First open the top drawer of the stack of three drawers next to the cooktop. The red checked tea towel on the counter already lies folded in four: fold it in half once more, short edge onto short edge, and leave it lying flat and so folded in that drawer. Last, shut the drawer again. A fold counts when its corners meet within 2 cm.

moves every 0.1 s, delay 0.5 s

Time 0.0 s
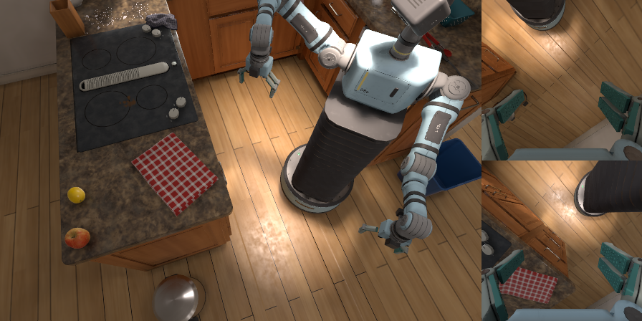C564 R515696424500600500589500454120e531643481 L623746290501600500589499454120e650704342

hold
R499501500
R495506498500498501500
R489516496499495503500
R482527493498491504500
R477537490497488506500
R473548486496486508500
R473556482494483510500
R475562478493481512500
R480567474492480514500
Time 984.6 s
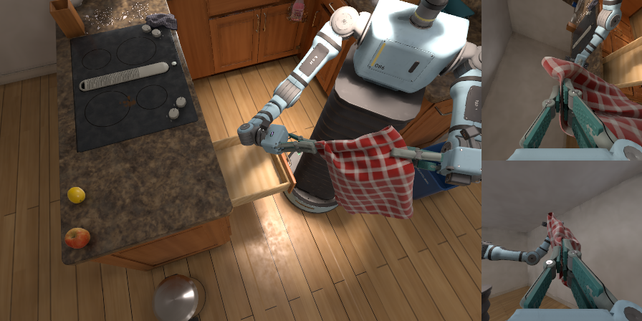C564 R549664343576454455454508412002e542695415 L591636320410527533535591523003e658668336

hold
hold
hold
hold
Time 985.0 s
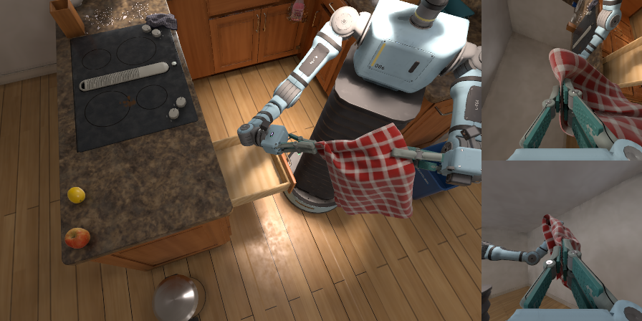C564 R549665342576453455454508412002e542695414 L591636320410527533535591523003e658668336

hold
hold
hold
hold
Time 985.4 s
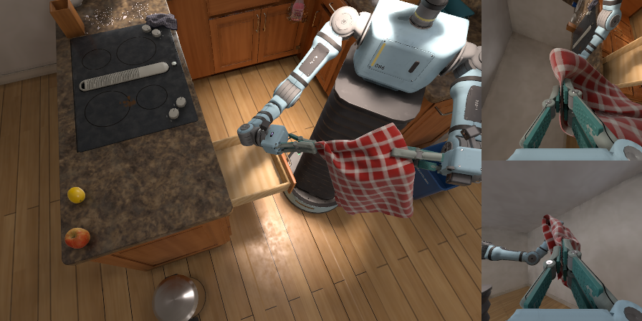C564 R549665342576453455454508412002e542695414 L591636320410527533535591523003e658668336

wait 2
R498495502501500503500 L500501500502499499500
R495491503502501506500 L500503501505498499500
R493490503502501507500 L500505501507498498500
R493490503502500507500 L500506501508498498500
R493490503503500507500 L500506501508498497500
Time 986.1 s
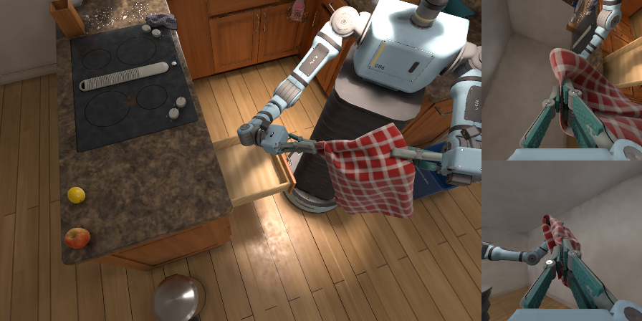C564 R549665342576453455454508412002e542695414 L591636320410527533535591523003e658668336

R493490503503501507500 L501506500509498497500
R493489502503501508500 L501506500509498497500
R494489502503501508500 L501506500509498497500
R495489502503500507500 L500507500509498498500
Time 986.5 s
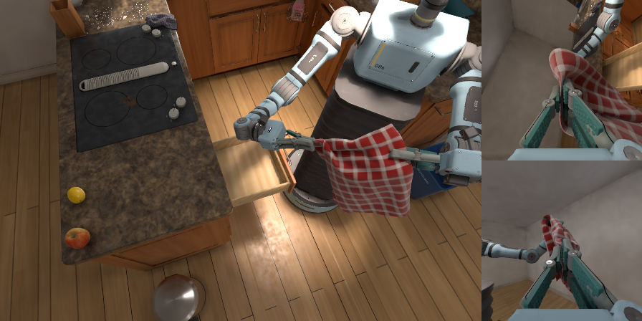C564 R547661343580461454453507412002e540693415 L591637320409526533536588531003e658669337

R495489502502500507500 L500507500509498498500
R495489501502500508500 L500506500509497498500
R496488500502501508500 L501506500510497498500
R498488501503501508500 L501507500510498498500
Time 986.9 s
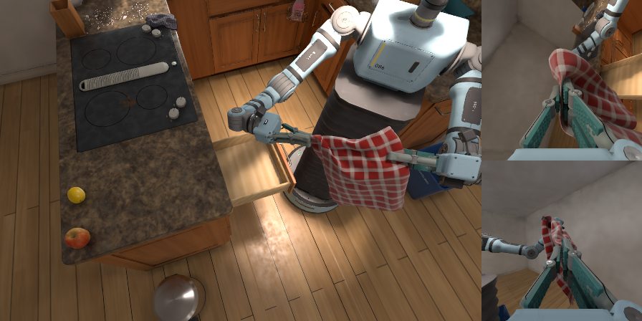C564 R543656344583474451451506413002e535686415 L591641320409525534539581545003e659672337

R498488501503501508500 L501506500509498498500
R499487501502500508500 L500506500509498498500
R499486500502500508500 L500506500510498498500
R500486499503500508500 L500507500510498498500
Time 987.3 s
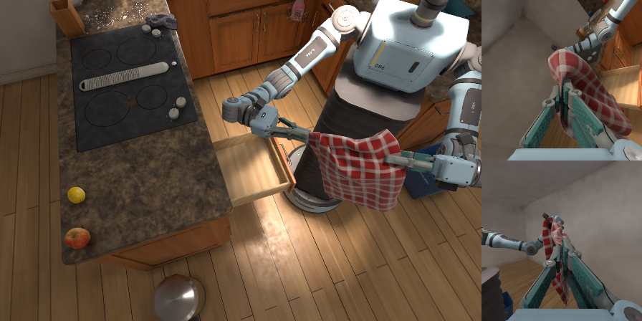C564 R541652345586483451451503413002e532681414 L591643320409523533539574555003e660675338

R500487498504500507500 L501507500510498499500
R501488499504501507500 L501506500510498499500
R502487499504501507500 L501506500510499499500
R502487499504500507500 L501507500509499499500
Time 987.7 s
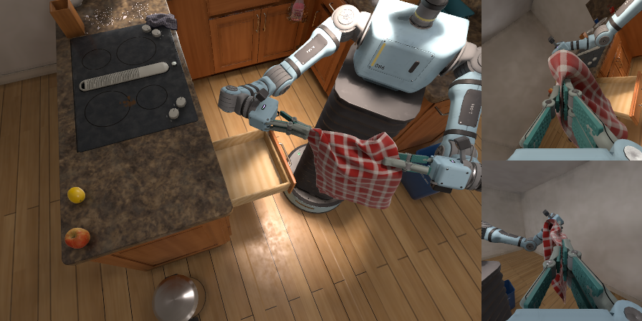C564 R541647345587495450450501413002e530675412 L591646320408521534539564566003e661678339

R503487498504500507500 L501506500508498499500
R503487498503500507500 L501504500506498499500
R502488499503500506500 L500503501505499500500
R501493500 L500502501503500500500
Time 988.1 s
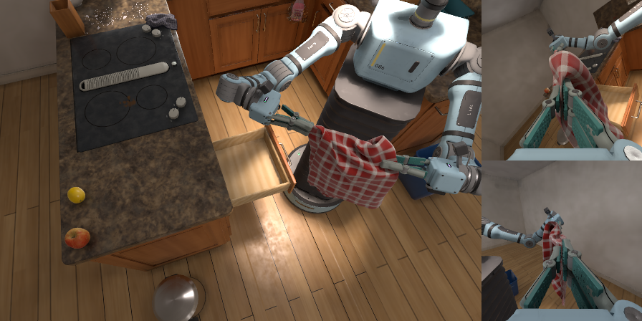C564 R541642344586508450450500414002e530667409 L591649320408518534538552576003e662681340

hold
hold
hold
hold
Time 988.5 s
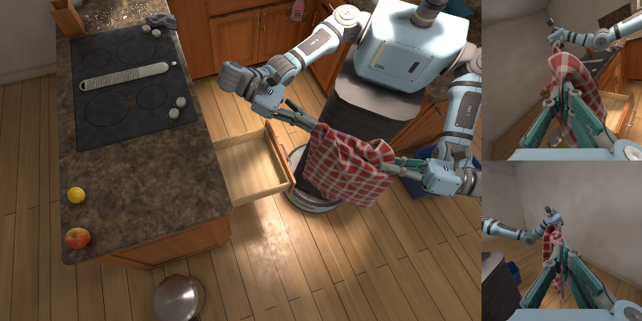C564 R542636343585518451450500413002e530659406 L591651320407515534537544582003e663684341

hold
hold
hold
hold
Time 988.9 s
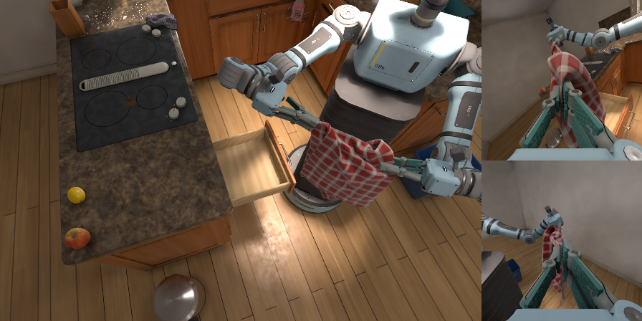C564 R542635343585521451450500413002e530656405 L591652320407514535537542583003e663684341

hold
hold
hold
hold
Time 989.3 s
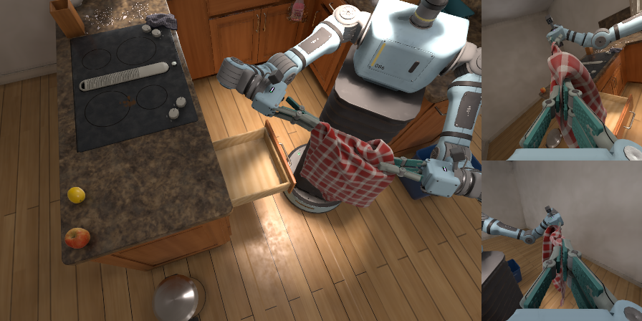C564 R542635343585520451450500413002e530656405 L591652320407514535537542583003e663684341

R501501501503500495500
R501503501506500490500
R500505501507500486500
R500506501508500484500
R500506501508500484500
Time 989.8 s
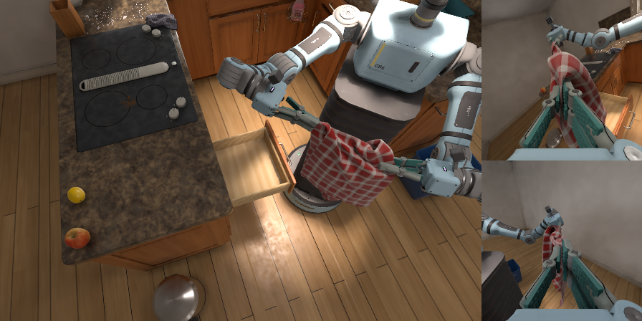C564 R542635343585520451450500413002e530656405 L591652320407514535537542583003e663684341

R500505500509500484500
R500505500509499483500
R500506500508499483500
R500506500508500483500
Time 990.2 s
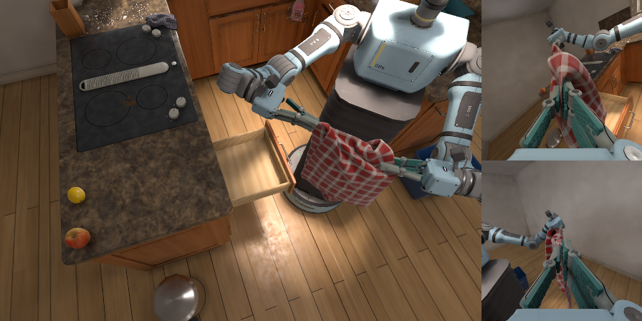C564 R543637343587513452451513414002e530659406 L591652320407514535537542583003e663684341

R500505501508500484500
R500505501509500483500
R500506501509499484500
R501506500508499484500
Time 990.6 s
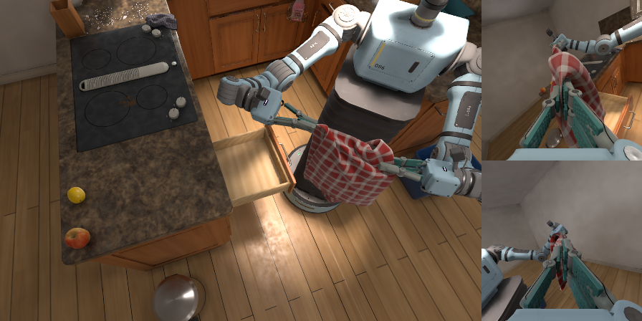C564 R542639343588498453457535417002e531666407 L591652320407514535537542583003e663684341

R501505500508500484500
R500504500507500485500
R500504501506499487500
R500503501
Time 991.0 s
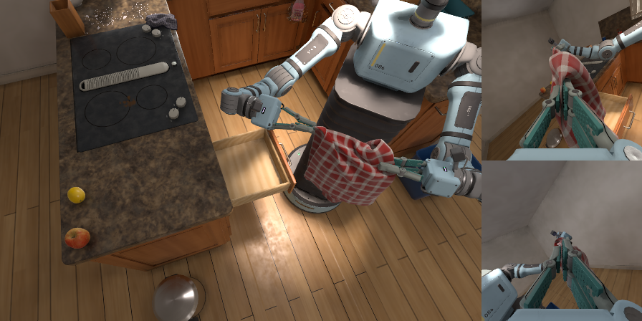C564 R542641343586483452467554423002e531675410 L591652320407514535537542583003e663684341

R500501501501500498500
hold
hold
hold
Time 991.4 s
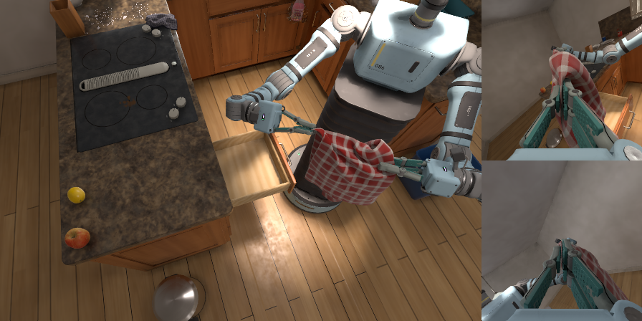C564 R542644343580468449484570431002e534684414 L591652320407514535537542583003e663684341

hold
hold
hold
R504500499499501501500
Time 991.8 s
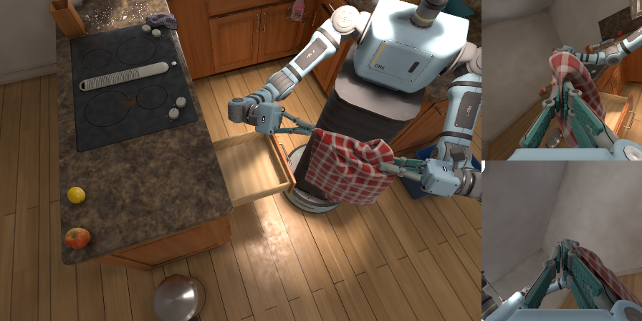C564 R542644343579466449487572432002e534685415 L591652320407514535537542583003e663684341

R506501497497501502500
R507501497496501502500
R506500498496501502500
R504500499
R502500500
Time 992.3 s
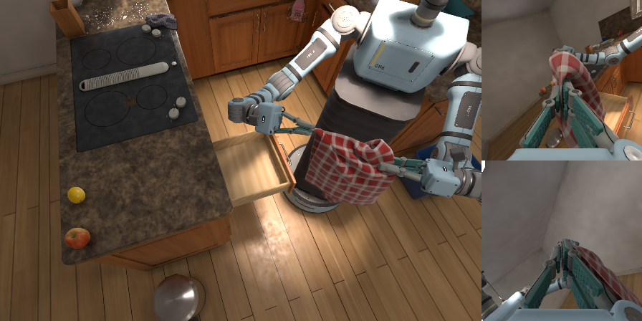C564 R542644343579466449486572432002e534685415 L591652320407514535537542583003e663684341

hold
hold
hold
hold
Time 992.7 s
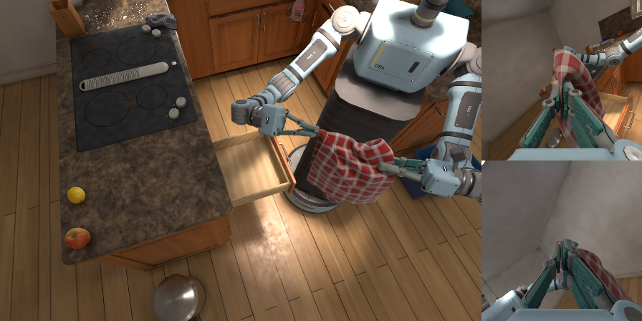C564 R545645342579466449483568428002e535686414 L591652320407514535537542583003e663684341

hold
hold
hold
hold
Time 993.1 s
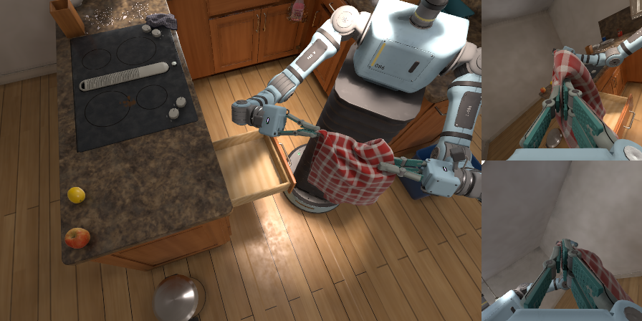C564 R545645342579466449483568428002e535687414 L591652320407514534537542583003e663684341

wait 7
R492500484500501500500 L493500485
R485500470 L486501472
R489500475 L489502477
R497500491 L497500491
R509495516 L510494516
R520490539 L520488539
R526487551 L525486550
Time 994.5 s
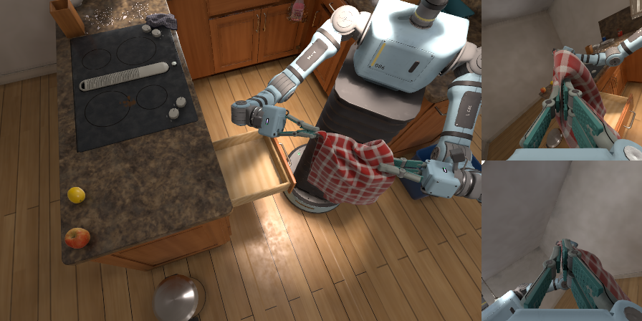C564 R544645340579465449483567428002e536684412 L590652318407514535538542582003e662682341

R526489550 L525488549
R517494532 L516493531
R504500508 L504499507
R487510477 L488510476
